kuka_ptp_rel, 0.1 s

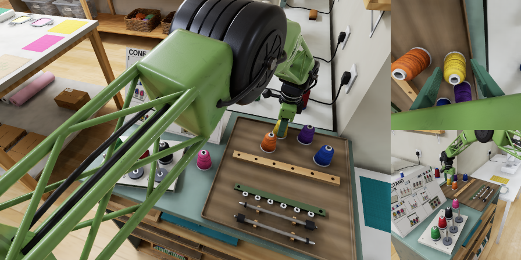R joints 14 74 54 0 52 -109, 1096 -255 39, 0 0 -100, 100 10 0, 64. Torso joints 855. Camera 435 -260 683, 60 34 -73, 44 -90 -6

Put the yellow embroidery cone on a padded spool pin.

PTP_REL {A1 -0.03, A2 -0.15, A3 0.41, A4 0.00, A5 -0.26, A6 0.03}
GRIP(53.6)
